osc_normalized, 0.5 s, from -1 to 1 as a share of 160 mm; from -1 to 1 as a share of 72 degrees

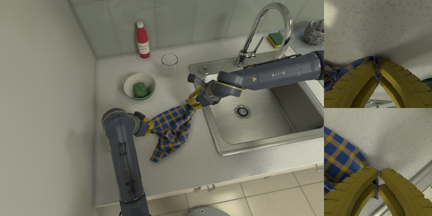R 677 -97 43, 42 27 -87, 54 -84 0, 2. L 662 119 12, 26 -43 -87, 85 52 0, 0. Camera 319 165 719, 48 -16 -86, -38 -92 -4

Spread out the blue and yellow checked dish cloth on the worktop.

[0.000, 0.005, 0.076, -0.003, -0.014, 0.034, 0.91, 0.011, 0.008, 0.099, 0.005, -0.042, -0.027, 1.00]
